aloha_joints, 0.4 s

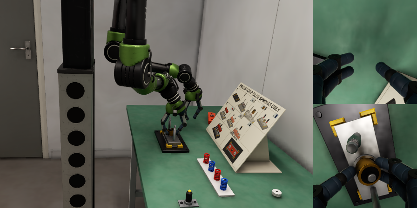R joints -61 -8 87 -38 -71 -98, 291 43 855, -5 0 -100, -98 18 5, 29, tips 0 -22 145, 12 24 146, -12 25 146. L joints -7 -13 95 -18 -47 -150, 422 199 871, -4 -1 -100, 97 24 -4, 33, tips 0 25 145, 12 -25 147, -12 -24 147. Torso joints 816. Base. Camera -16 -1132 1366, 18 94 -30, 98 -17 7
[-0.130, -0.233, 1.655, -0.311, -0.822, -2.624, 0.26, 0.000, 0.025, 0.145, 0.012, -0.025, 0.147, -0.012, -0.024, 0.147, -1.068, -0.139, 1.524, -0.656, -1.235, -1.717, 0.23, 0.000, -0.022, 0.145, 0.012, 0.024, 0.146, -0.012, 0.025, 0.146, 0.816, 0.000, 0.000, 0.000]

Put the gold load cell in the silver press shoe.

[-0.130, -0.233, 1.656, -0.311, -0.823, -2.624, 0.26, 0.000, 0.026, 0.146, 0.012, -0.025, 0.147, -0.012, -0.025, 0.147, -1.066, -0.138, 1.522, -0.655, -1.234, -1.718, 0.32, 0.000, -0.029, 0.145, 0.012, 0.028, 0.146, -0.012, 0.030, 0.146, 0.816, 0.000, 0.000, 0.000]
